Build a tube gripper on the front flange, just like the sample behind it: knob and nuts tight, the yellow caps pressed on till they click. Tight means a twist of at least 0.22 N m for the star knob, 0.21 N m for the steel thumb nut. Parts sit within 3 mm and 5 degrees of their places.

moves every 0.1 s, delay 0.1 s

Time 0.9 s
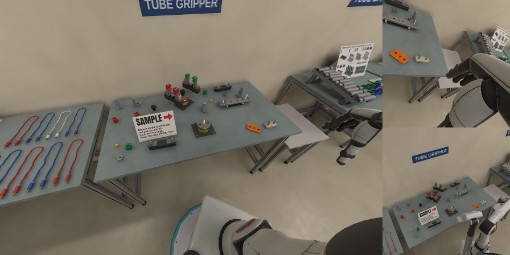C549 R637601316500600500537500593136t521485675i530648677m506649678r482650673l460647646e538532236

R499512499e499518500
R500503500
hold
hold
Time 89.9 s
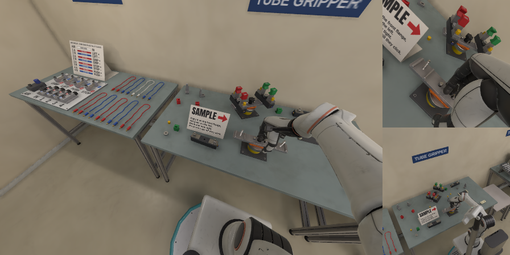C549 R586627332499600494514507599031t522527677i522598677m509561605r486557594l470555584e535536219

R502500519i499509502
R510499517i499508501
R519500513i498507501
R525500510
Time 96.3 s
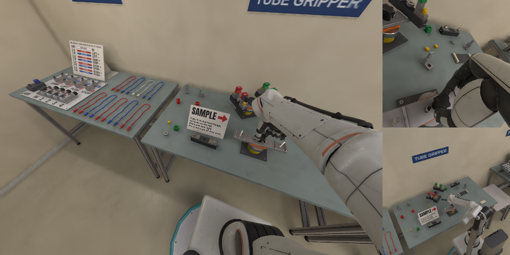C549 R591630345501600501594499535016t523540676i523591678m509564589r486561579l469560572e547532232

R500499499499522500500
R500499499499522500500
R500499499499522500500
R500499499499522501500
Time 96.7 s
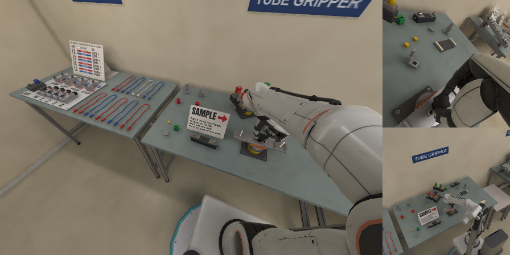C549 R591630344501600501600499501016t523540676i523591678m509564589r486561579l469560572e549532242

R500499499499522501500
R500499499499522500500
R500499499499522500500
R500499499499522500500
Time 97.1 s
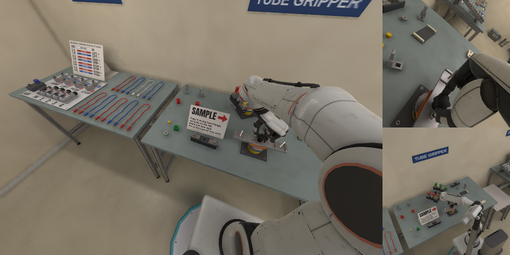C549 R591630345501600500594499467016t523540676i523591678m509564589r486561579l469560572e549533253

R500498499500522501500
R500498499500522501500
R500498498500522500500
R500498498499522500500
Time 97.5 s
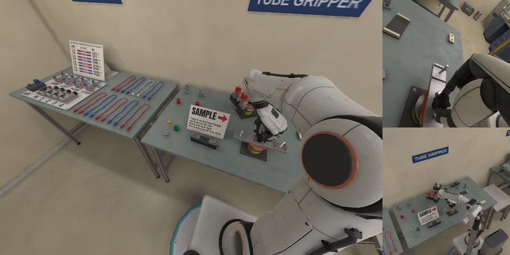C550 R591630345501600500577499437016t523540676i523591678m509564589r486561579l469560572e551535264

R500498499499522501500
R500499499500522501500t501528492i503474491
R500502499500522500500
R500503500500522500500
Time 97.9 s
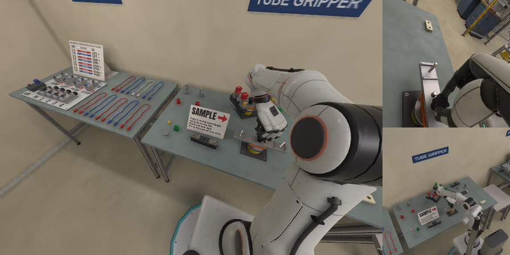C549 R590630345501600499555499417012t522542676i523587677m509564589r486561579l469560572e554538273

R499503500500522501500t503529491i504473490
R500503499500522501500
R500503499500522501500t504529491
R499503499500522501500
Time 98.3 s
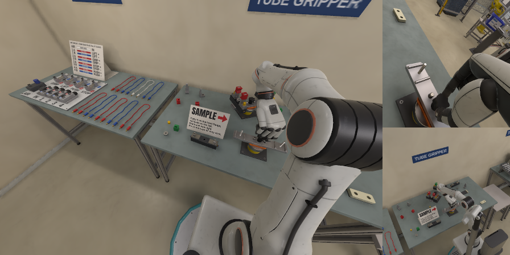C549 R590629345501600499519499402012t520542676i522587677m509564589r486561579l469560572e557541279

R499503499500522501500
R499503499500522501500
R499503499500522501500
R499503499500522501500
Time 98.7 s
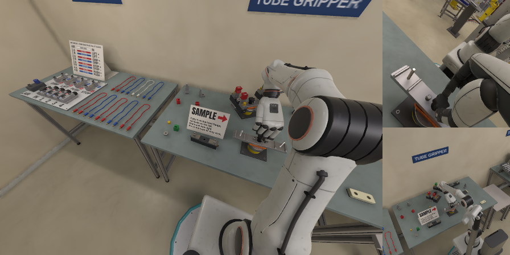C549 R590629345501600499485499401014t519541676i522588678m509564589r486561579l469560572e561543282

R499503499500521501500
R499503499500514501500
hold
hold
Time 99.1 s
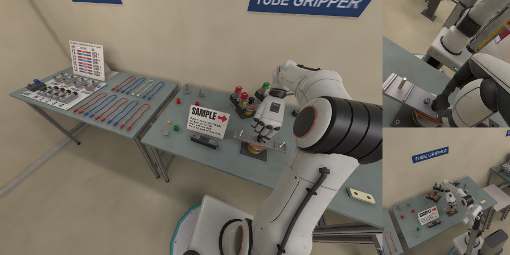C549 R591629345500600499459499409015t517541677i522589678m509564589r486561579l469560572e564544283

R499503499501505501500t509532490
R499503499500511501500
R499503499500513500500
R499503499500513500500
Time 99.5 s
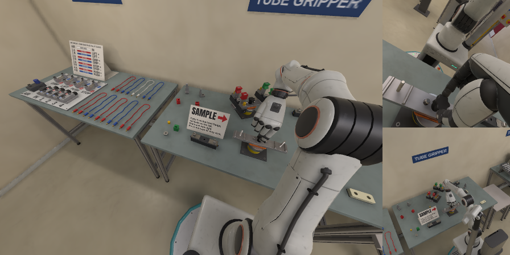C549 R591629345500600499450499413016t516539677i522589678m509564589r486561579l469560572e565544283

R499503499500513501500
R500504499501512501500
R499504500501508500500t513533490
R499503500
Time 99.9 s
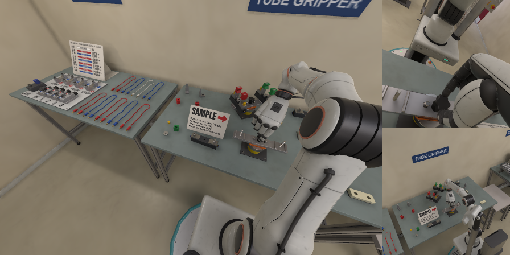C549 R591629345500600499435499424016t514539676i522590678m509564589r486561579l469560572e567544282

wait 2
Rt507517496i502485496
R500502499t499500500i500499500
R500502500t500499500i500501500
Rt501499500i500502500
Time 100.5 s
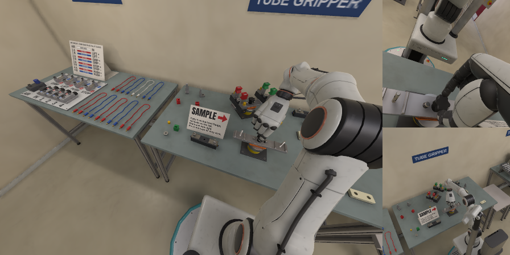C549 R591629345500600499433499426018t514538676i523590678m509564589r486561579l469560572e567544282

R500501500t501498500i500501500
R500499499t501498500i500501500
R499494499t503493500i499508500m500498506r500498505l501498504
R499489499t505492500i499514499m500497510l500498504
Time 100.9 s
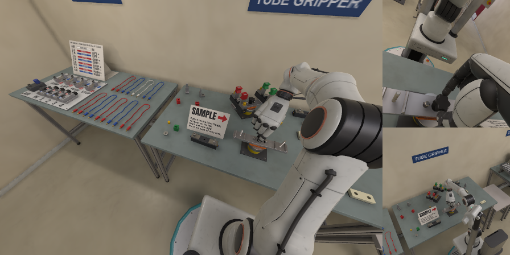C549 R591629345500600499433499426021t514536677i522593679m509564589r486561579l469560572e567544281

R498484499500496500500t505494500i499510499m500498511r500497509l501497508
R497483499500491500500i499504500m500500509r500499506l500499505
R495486500500483500500t502500500i500499500r500500505l500500504
R493490501500474500500m499500503r500500503l500500502
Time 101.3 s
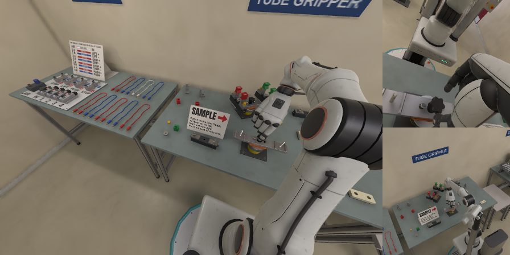C550 R590623345500600500438499422033t520529677i521605678m509561602r486558588l470557580e566543281

R492492503499466500500r500500503l500500502
R490493503499460499500m500500501r500500503l500500502
R489495503499458499500r500499502l501500502
R488496503499458499500r500499502l501499501
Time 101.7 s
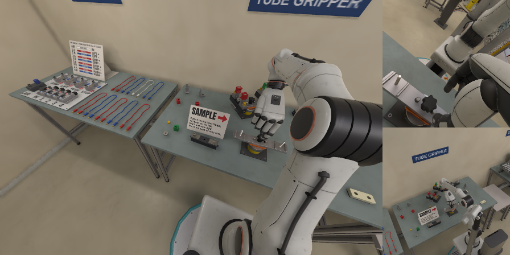C550 R586620347499600500482500402033t521529677i522604678m509561605r486558592l469557583e560542281

R488496504499458499500l501499501
R488496504500458499500m500500501
R488496504500457500500
R487497503500458500500
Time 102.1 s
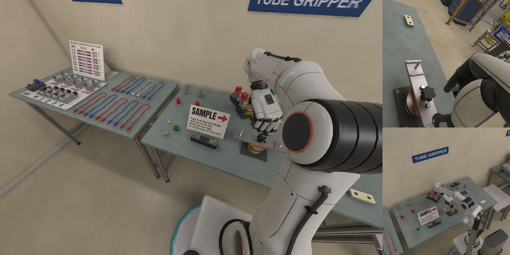C550 R581618349500600499545499411033t521529677i522604678m509561605r486557594l470556584e552538274

R485498503501458499500
R483497504501458499500
R482497504501457500500
R482498503501458500500
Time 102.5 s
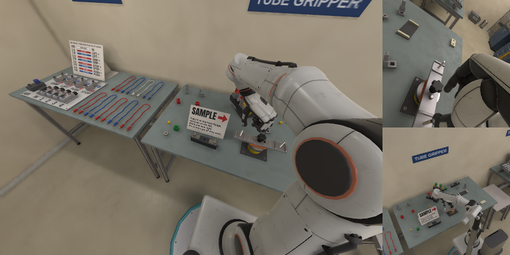C549 R575618350501600499590499456033t521529677i522604678m509561605r486557594l470556584e548534260

R480499503501458500500
R478500504501458501500
R476501504501458501500
R473502503502458501500
